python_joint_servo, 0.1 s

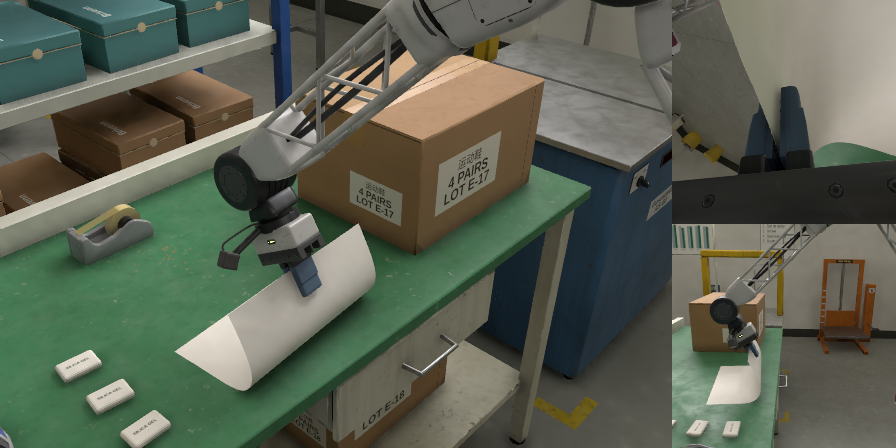R joints -6 29 3 103 0 76 90, 786 81 111, -50 -5 -86, 86 9 -50, 2. Camera 138 693 786, 58 -61 -54, -72 -69 0
arm.servo_j([-0.105, 0.514, 0.045, 1.791, 0.003, 1.319, 1.574])
arm.gripper.move(0.002)

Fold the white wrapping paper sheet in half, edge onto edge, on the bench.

arm.servo_j([-0.105, 0.634, 0.039, 1.683, 0.001, 1.643, 1.576])
arm.gripper.move(0.000)
